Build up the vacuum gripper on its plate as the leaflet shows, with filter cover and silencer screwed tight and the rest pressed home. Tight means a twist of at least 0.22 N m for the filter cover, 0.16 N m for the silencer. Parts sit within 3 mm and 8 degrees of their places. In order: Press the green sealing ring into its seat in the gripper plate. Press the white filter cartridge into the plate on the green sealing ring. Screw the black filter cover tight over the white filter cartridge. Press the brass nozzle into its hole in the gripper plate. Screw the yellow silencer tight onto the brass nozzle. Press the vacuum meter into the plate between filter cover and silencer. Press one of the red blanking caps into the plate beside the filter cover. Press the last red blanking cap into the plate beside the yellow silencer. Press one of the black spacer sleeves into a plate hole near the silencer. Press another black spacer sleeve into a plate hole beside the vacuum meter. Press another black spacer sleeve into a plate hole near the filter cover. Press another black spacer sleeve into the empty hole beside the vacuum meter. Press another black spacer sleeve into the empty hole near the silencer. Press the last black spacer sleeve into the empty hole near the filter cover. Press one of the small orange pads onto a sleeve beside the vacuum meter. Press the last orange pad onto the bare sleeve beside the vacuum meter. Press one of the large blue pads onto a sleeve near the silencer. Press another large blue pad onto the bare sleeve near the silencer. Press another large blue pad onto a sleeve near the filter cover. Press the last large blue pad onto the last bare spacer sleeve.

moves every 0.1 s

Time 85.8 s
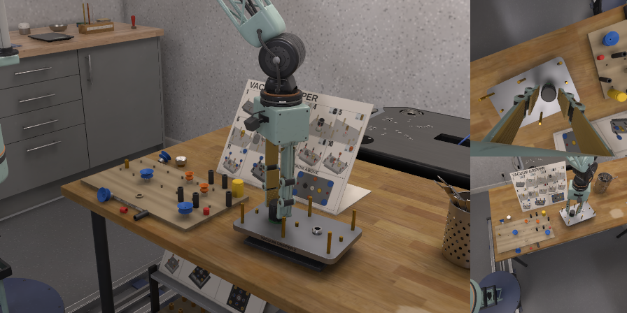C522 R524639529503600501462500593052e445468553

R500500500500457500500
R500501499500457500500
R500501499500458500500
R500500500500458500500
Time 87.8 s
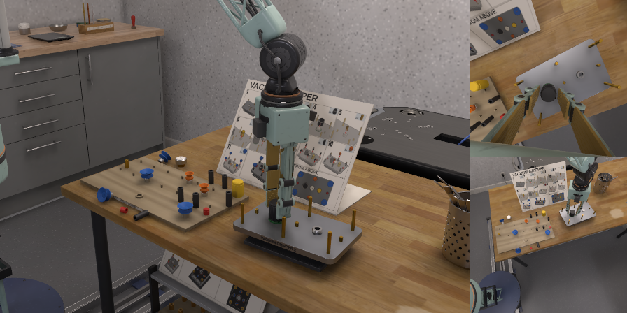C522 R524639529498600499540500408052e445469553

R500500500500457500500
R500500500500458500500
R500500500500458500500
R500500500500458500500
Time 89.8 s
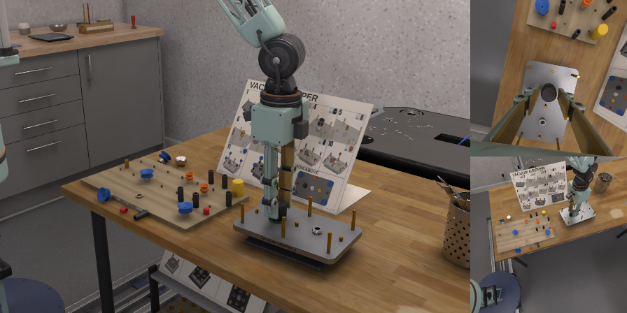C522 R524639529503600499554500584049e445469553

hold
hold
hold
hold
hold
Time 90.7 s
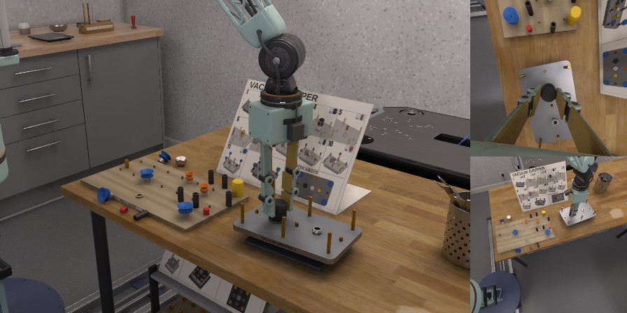C522 R524639530502600498586500551040e445469553

R499500500500542500500
R499500500500542500500
R500500500500542501500
R500500500500542500500
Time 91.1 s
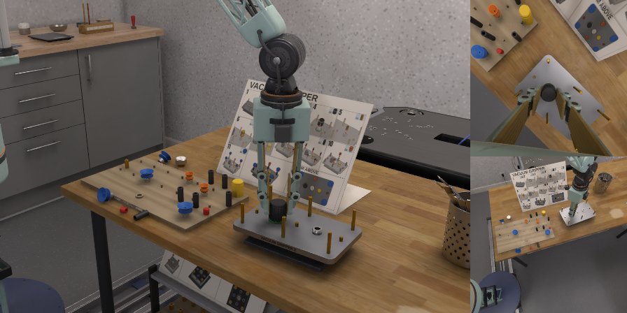C522 R524639529500600498600500492040e445469553

R500500500500542500500
R500501500500541500500
R500501500501541500500
R500501500500542500500
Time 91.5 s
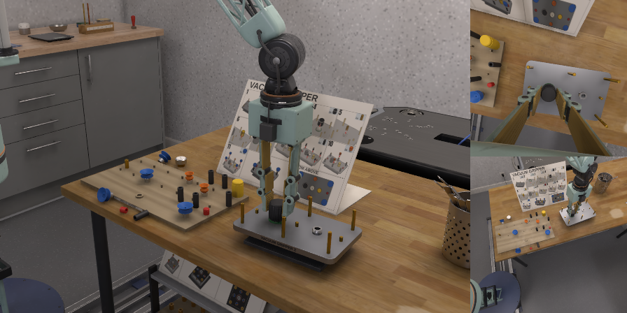C522 R524639529499600498582500443040e445469553

R500501500500542500500
R501501500500542500500
R501501500501542500500
R501501500500542500500
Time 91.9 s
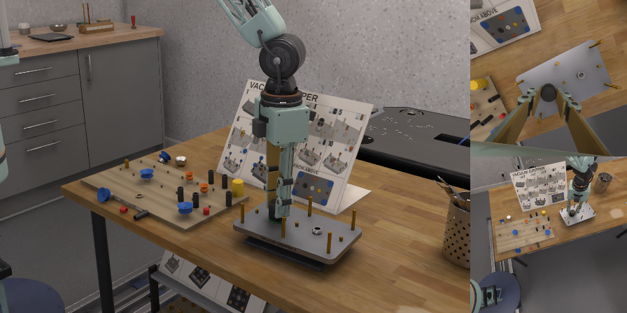C522 R524639529497600499527500404040e446469553

R501501500500542500500
R501501500500541500500
R500501500500541500500
R500501500500542500500
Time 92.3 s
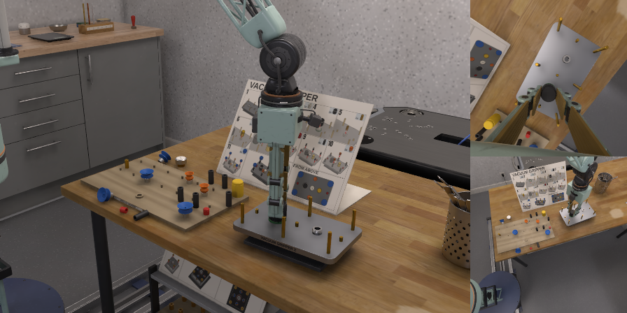C522 R524639529497600501468500405040e446469553

R500501499500542500500
R500501499500542500500
R500501499500542500500
R500501500500542500500
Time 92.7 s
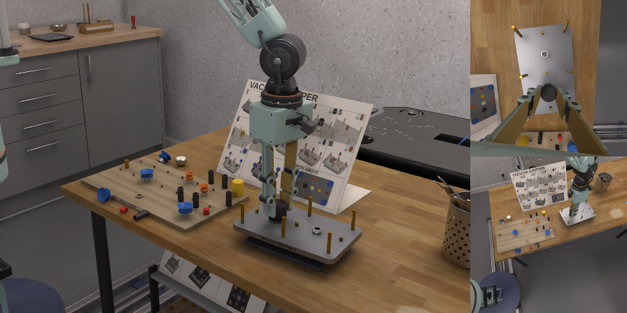C522 R524639529498600502419500441040e446469553

R500501500500542500500
R500502499500542500500
R500502499500541500500
R500502499500541500500
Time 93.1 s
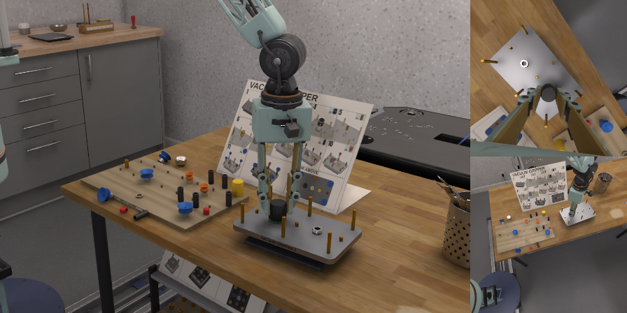C522 R524639529500600503400500498040e446469553

R500502499500542500500
R500502499500542500500
R500502499500542500500
R499502499500542500500
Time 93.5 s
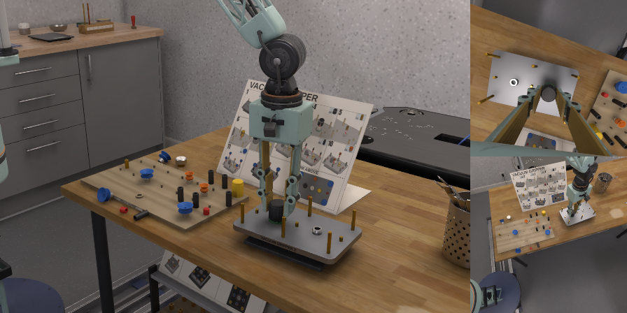C522 R524639529501600503413500549040e446469553

R499502499500542500500
R499502499500541500500
R499502499500541501500
R499502499500542501500
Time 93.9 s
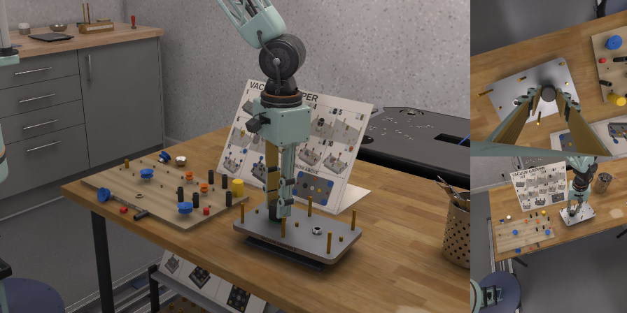C522 R524639529502600501464500593040e446469553

R499502499500542500500
R499502499500539500500
R499502499500525500500
hold
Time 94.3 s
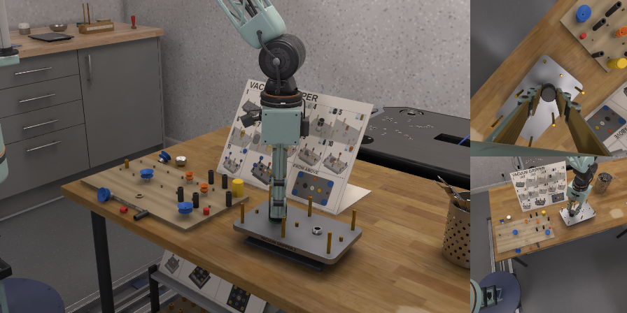C522 R524639529503600500507500600040e445469553

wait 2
R499501500
R499500500500500500514
R499500500500500501512
hold
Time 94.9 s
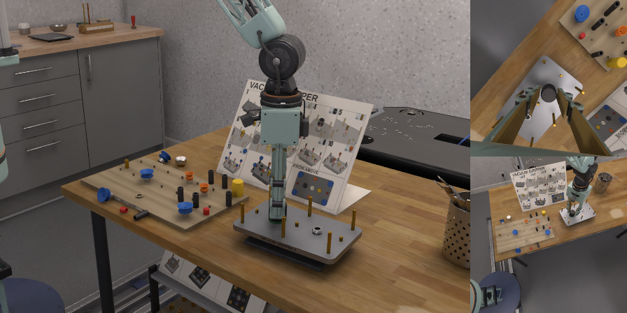C522 R523639529502600500509500600053e445469553

R500500500500499500500
R500500500500496500500
R500500500500482500500
R501500500500467500500
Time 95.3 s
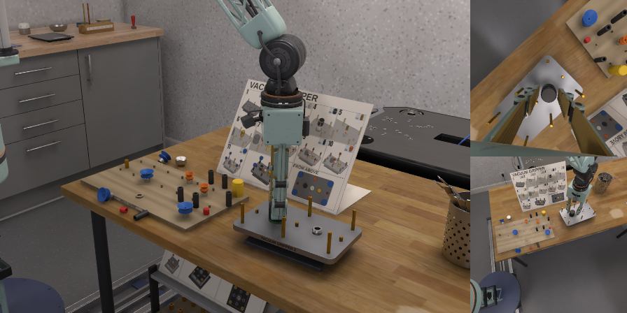C522 R523639529502600500492500600052e446469553

R500500500500459500500
R500499500500458500500
R500500500500458500500
R500500500500457499500
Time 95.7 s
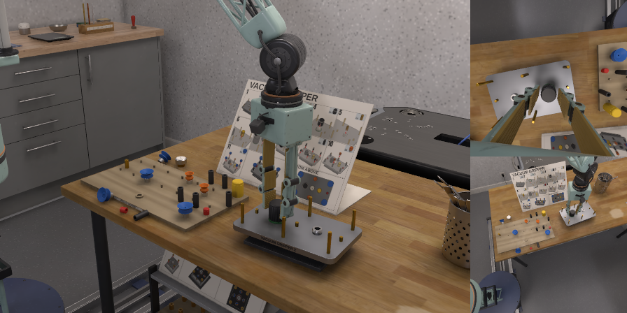C522 R524639529502600502436500577052e446469553

R500500500500457500500
R500500500500458500500
R500500500500458500500
R500500500500458500500
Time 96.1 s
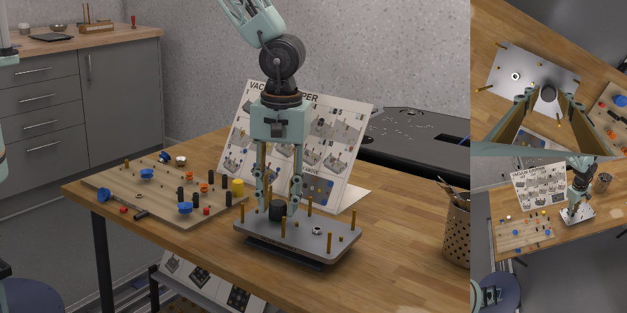C522 R524639529501600502403500525052e446469553

R500500500500458500500
R500500500500458500500
R500500500500458500500
R500500500500458500500
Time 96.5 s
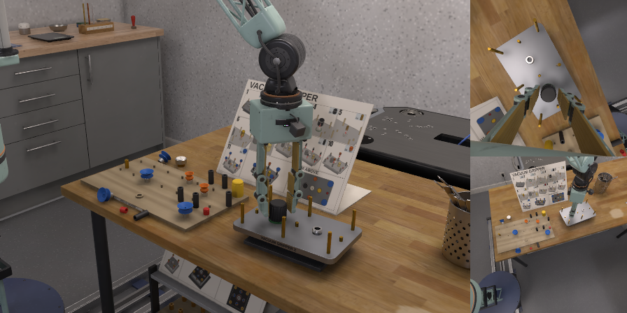C522 R524639529499600502406500465052e445469553

R500500500500458500500
R500500500500457500500
R500500500500458500500
R500500500500458500500
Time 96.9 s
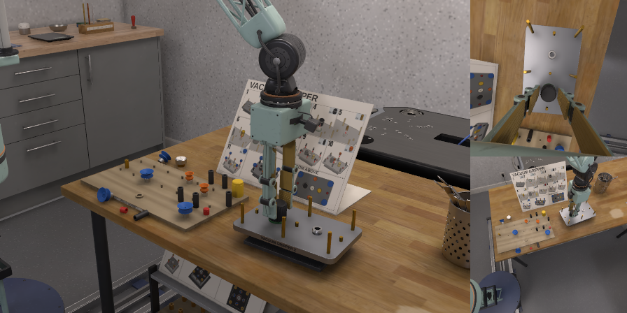C522 R524639529498600501444500417052e445469553

R500500500500458500500
R500500500500458500500
R500500500500458500500
R500500500500458500500
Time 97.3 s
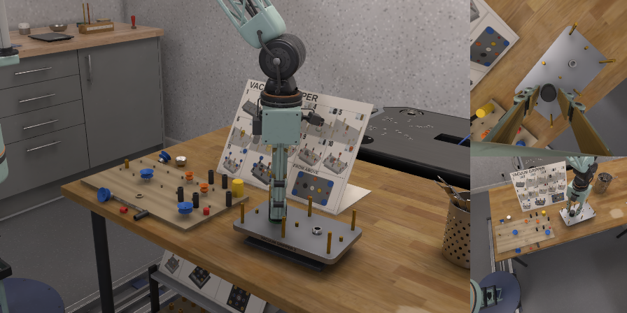C522 R524639529498600500503500400052e445469553

R500500500500458500500
R500500500500457500500
R500500500500457500500
R500500500500458500500
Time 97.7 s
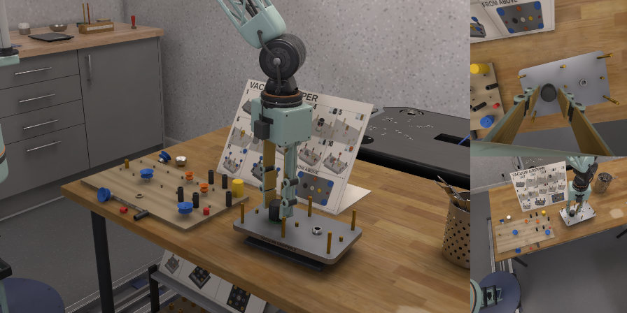C522 R524639529498600499561500421052e445469553

R500500500500458500500
R500501500500458500500
R500500500500458500500
R500500500500458500500
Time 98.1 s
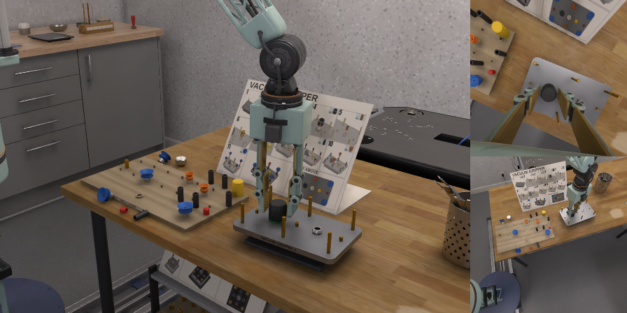C522 R524639530499600498595500470052e446469553

R500500500500458500500
R500500500500458500500
R500500500500458499500
R500500500500458499500
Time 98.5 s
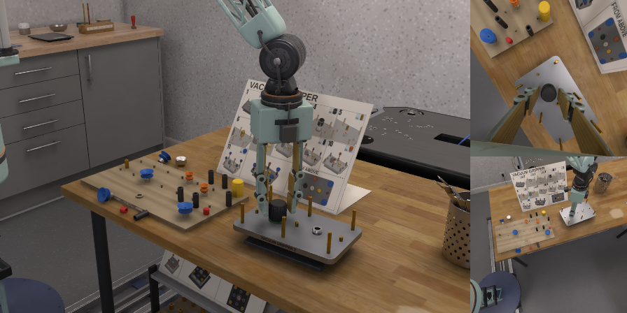C522 R524639530501600498597500523052e446469553

R500500500500458500500
R500500500500458500500
R500500500500458500500
R500500500500467500500
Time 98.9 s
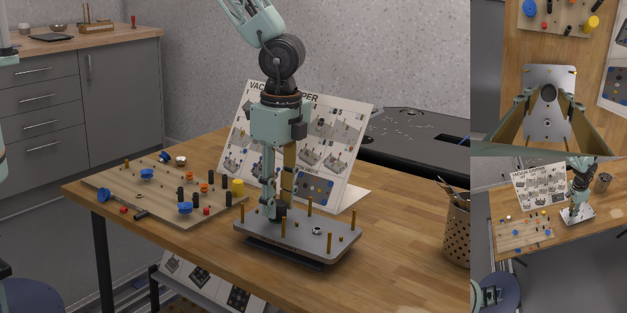C522 R524639529502600499561500580052e445469553

R500500500500483500500
hold
hold
hold
R500501500500500500476
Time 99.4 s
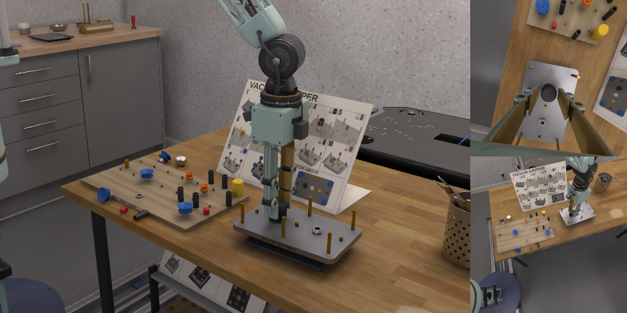C522 R524639529502600499554500584052e445469553

hold
hold
hold
hold
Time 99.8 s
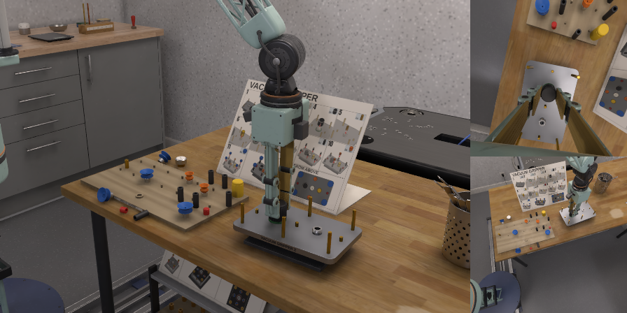C522 R524639530502600499554500584040e445469553

hold
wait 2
R499500500500516500500
R499500500500531500500
R499500500500538500500
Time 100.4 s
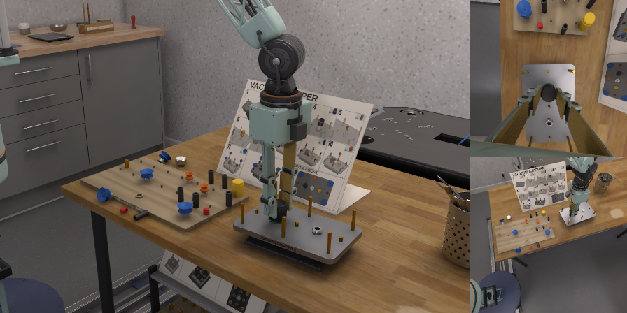C522 R524639530502600498575500566039e445469553

R500500500500538501500
R500500500500538500500
R500500500500538500500
R500500500500538500500
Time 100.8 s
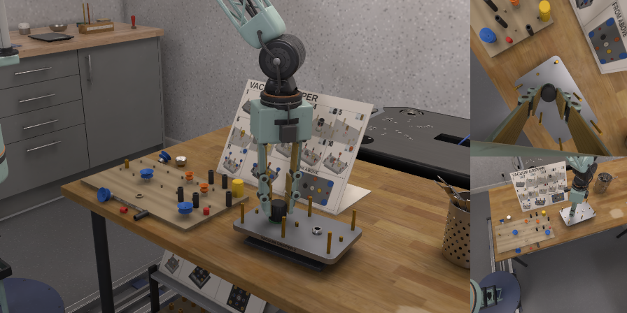C522 R524639530501600497599500517039e446469553

R500501500501538500500
R500501500501538500500
R500501500500538500500
R500501500500538501500
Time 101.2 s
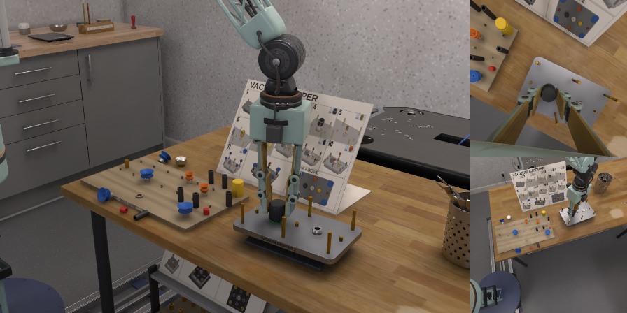C522 R524639530500600498595500469039e445469553

R500501500500537501500
R500501500500538500500
R500501500500535500500
R500501500500522500500
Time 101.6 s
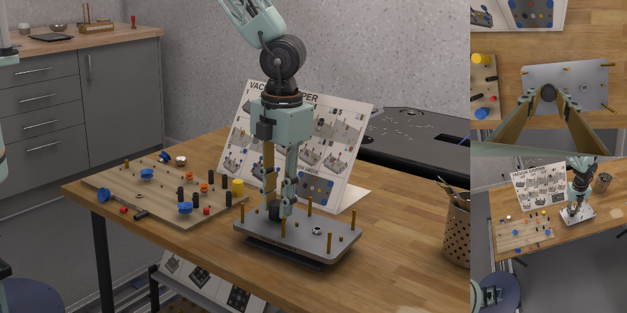C522 R524639530498600498562500422039e446469553

R500501500500509500500
hold
hold
R500501500500514500500
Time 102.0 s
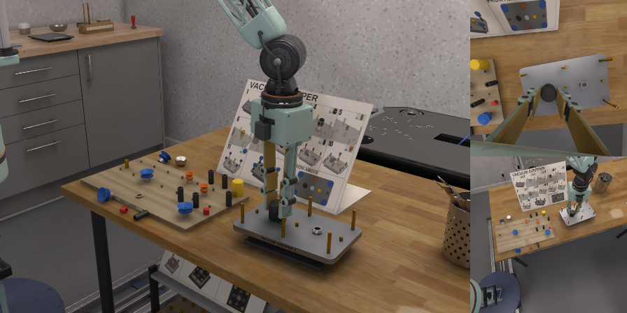C522 R524639530498600499558500419039e446469553

R500501500500530500500
R500501500500538500500
R500501500500538500500
R500501500500537500500
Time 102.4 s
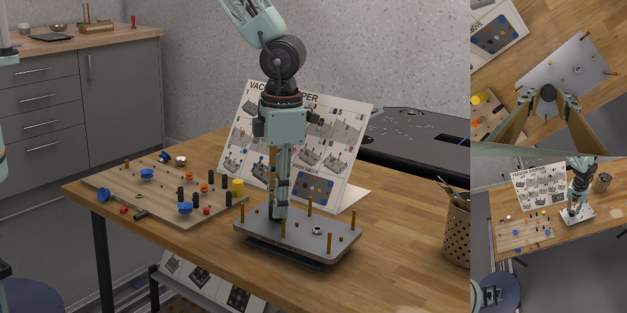C522 R524640529497600500508500400039e446469553

R500501500500537500500
R500501500500538500500
R500501500500538500500
R500501500500538500500
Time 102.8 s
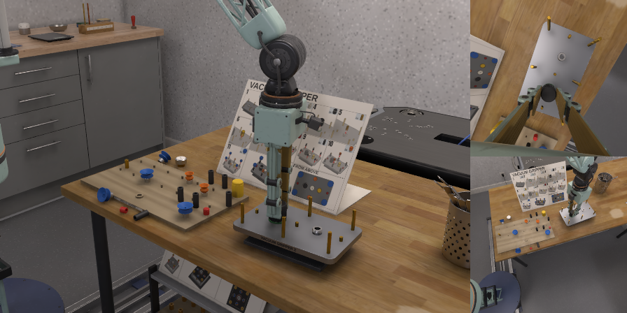C522 R524640529498600501461500408039e446469553

R500501500500538500500
R500501500500538500500
R500501500500538500500
R500501500500537500500
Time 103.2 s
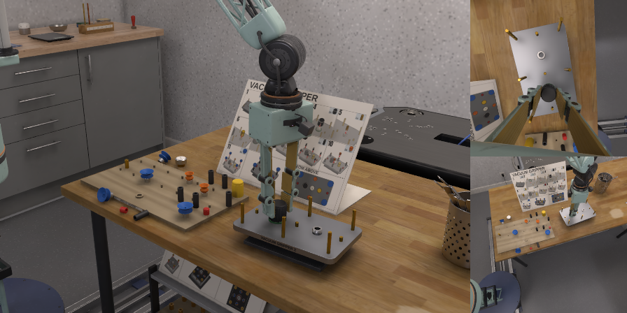C522 R524640529499600502415500448039e446469553

R500501500500535500500
R500501500500522500500
R500501499500509500500
hold
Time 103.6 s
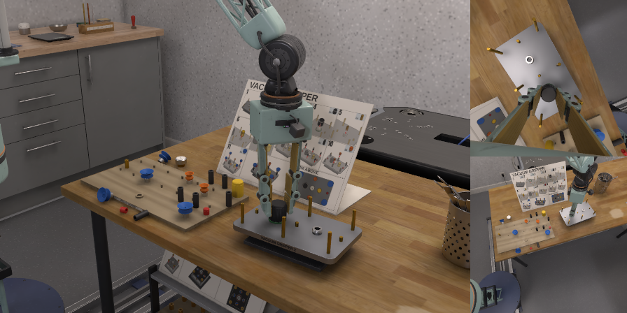C522 R524640529500600503404500473039e446469553

hold
R500501500500514500500
R500501500500530500500
R500501500500537500500
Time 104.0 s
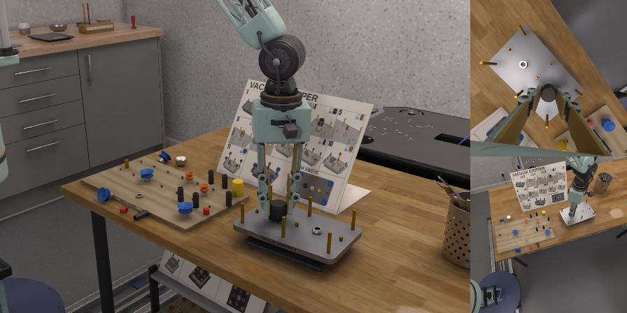C522 R524640529500600503400500500039e446469553

R500501500500538500500
R500501499500538500500
R500501499500538500500
R500501500500537500500
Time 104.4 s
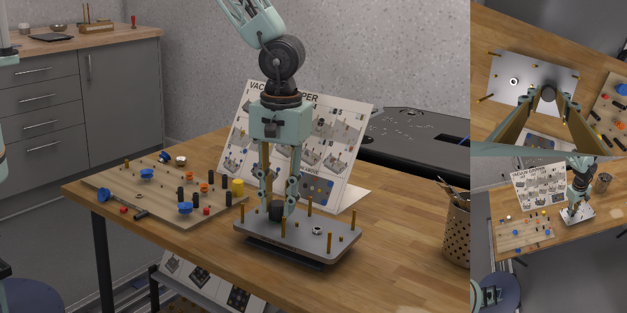C522 R524640529502600502415500553039e446469553

R500501500500537500500
R500501500500538500500
R499501499500538500500
R499501499500538500500
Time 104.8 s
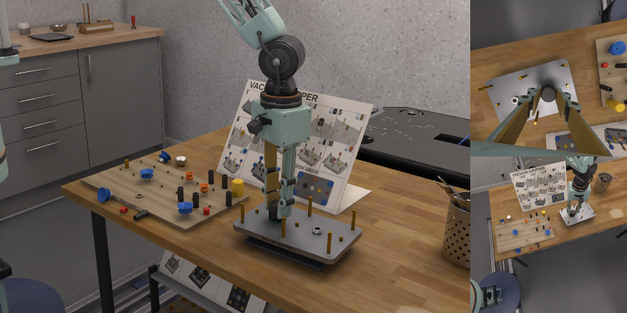C522 R524640529503600501455500589039e446469553

R499501500500538500500
R500501500500538501500
R500501500500535501500
R499501500500522500500
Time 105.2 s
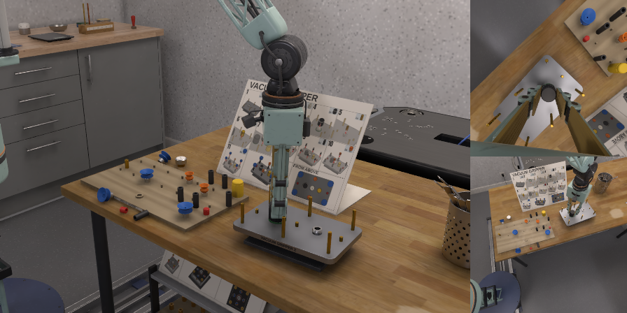C522 R524640530502600500506500600039e446470554

R499501500500508499500
hold
hold
hold
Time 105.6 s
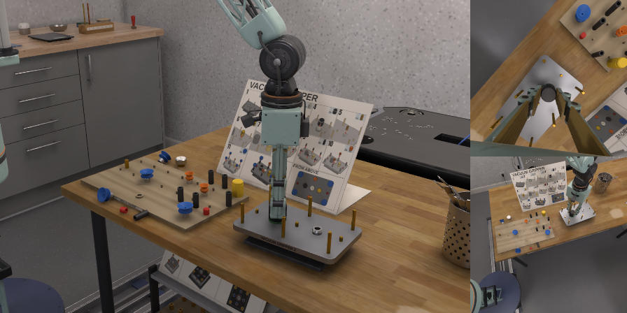C522 R524640530502600500508500600039e446469553

R499500499500500500515
R499500500500500500512
hold
hold
